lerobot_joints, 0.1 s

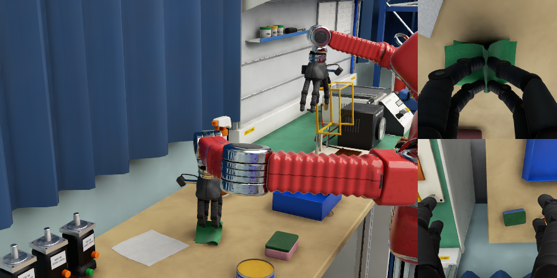R joints 134 59 -108 90 109 -106 -59, 495 -397 1127, 0 0 -100, 0 100 0, 126, tips 18 -74 147, 18 74 147, -18 74 147, -18 -74 147. L joints 101 38 -102 90 -83 74 -20, 581 175 892, 5 -12 -99, 33 -93 13, 1, tips 18 6 148, 18 -11 147, -18 -9 147, -18 7 147. Torso joints 379. Camera -95 1300 1517, 50 -82 -28, -86 -52 0
{"right_j1.pos": 133.7, "right_j2.pos": 59.1, "right_j3.pos": -107.7, "right_j4.pos": 90.1, "right_j5.pos": 109.4, "right_j6.pos": -105.6, "right_j7.pos": -59.4, "right_grip.pos": 100, "right_thumb_x.pos": 18.4, "right_thumb_y.pos": -73.8, "right_thumb_z.pos": 146.7, "right_index_x.pos": 18.4, "right_index_y.pos": 73.7, "right_index_z.pos": 146.7, "right_middle_x.pos": -18.4, "right_middle_y.pos": 73.7, "right_middle_z.pos": 146.7, "right_ring_x.pos": -18.4, "right_ring_y.pos": -73.7, "right_ring_z.pos": 146.7, "left_j1.pos": 101.5, "left_j2.pos": 37.9, "left_j3.pos": -102.2, "left_j4.pos": 89.7, "left_j5.pos": -82.7, "left_j6.pos": 74.3, "left_j7.pos": -19.8, "left_grip.pos": 0, "left_thumb_x.pos": 18.2, "left_thumb_y.pos": 6.1, "left_thumb_z.pos": 147.6, "left_index_x.pos": 18.4, "left_index_y.pos": -10.5, "left_index_z.pos": 147.3, "left_middle_x.pos": -18.4, "left_middle_y.pos": -9.2, "left_middle_z.pos": 147.5, "left_ring_x.pos": -18.4, "left_ring_y.pos": 7.3, "left_ring_z.pos": 147.5, "t1.pos": 379.0}

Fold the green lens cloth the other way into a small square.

{"right_j1.pos": 133.7, "right_j2.pos": 59.1, "right_j3.pos": -107.7, "right_j4.pos": 90.1, "right_j5.pos": 109.4, "right_j6.pos": -105.6, "right_j7.pos": -59.4, "right_grip.pos": 100, "right_thumb_x.pos": 18.4, "right_thumb_y.pos": -73.8, "right_thumb_z.pos": 146.7, "right_index_x.pos": 18.4, "right_index_y.pos": 73.6, "right_index_z.pos": 146.7, "right_middle_x.pos": -18.4, "right_middle_y.pos": 73.6, "right_middle_z.pos": 146.7, "right_ring_x.pos": -18.4, "right_ring_y.pos": -73.6, "right_ring_z.pos": 146.7, "left_j1.pos": 100.5, "left_j2.pos": 42.5, "left_j3.pos": -98.8, "left_j4.pos": 92.3, "left_j5.pos": -80.0, "left_j6.pos": 69.1, "left_j7.pos": -22.3, "left_grip.pos": 0, "left_thumb_x.pos": 18.3, "left_thumb_y.pos": -2.0, "left_thumb_z.pos": 144.2, "left_index_x.pos": 18.4, "left_index_y.pos": -0.9, "left_index_z.pos": 143.9, "left_middle_x.pos": -18.4, "left_middle_y.pos": 0.2, "left_middle_z.pos": 143.6, "left_ring_x.pos": -18.4, "left_ring_y.pos": -2.0, "left_ring_z.pos": 143.5, "t1.pos": 378.8}
